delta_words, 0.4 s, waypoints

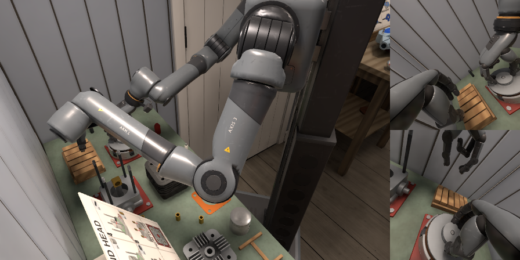R -263 670 736, 0 100 -1, -98 0 -21, 39, tips 17 18 124, 26 75 125, 6 72 124, -14 43 56. L -354 584 613, -9 99 14, 56 17 -81, 30, tips 17 -24 123, 26 -70 125, 6 -70 124, -13 -40 67. Base. Camera 743, -1 66 75, 100 2 0

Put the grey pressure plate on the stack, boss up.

R down 3 close 14t502520496i499491498m500491497r500500500 L right 0 open 1t500500500i500500500m500500500r500500500 B500500500
